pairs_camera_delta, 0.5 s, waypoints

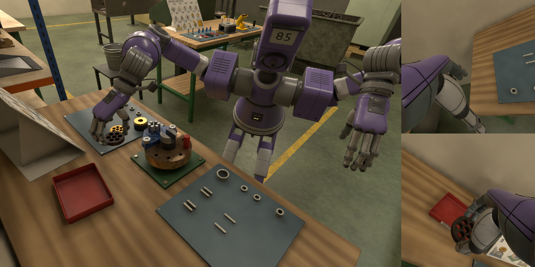R -258 7 691, -8 80 60, -73 36 -58, 52, tips 15 13 125, 24 79 126, 6 80 126, -10 43 56. L 363 38 577, -8 80 60, 34 -54 77, 96, tips 15 12 123, 21 -106 124, 4 -106 125, -13 -107 122. Base. Camera 604, 8 -80 -60

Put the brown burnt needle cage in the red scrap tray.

R: position x=-97 y=+118 z=-14 rotation rx=+1.5 ry=-17.3 rz=-12.6 grip=-15 thumb thumb_x=+1 thumb_y=+17 thumb_z=-2 index index_x=-1 index_y=-9 index_z=-1 middle middle_x=+0 middle_y=-10 middle_z=-2 ring ring_x=+0 ring_y=+0 ring_z=+0 | L: position x=+0 y=-1 z=+0 | base forward=+0 left=+0 turn_left=+0.0
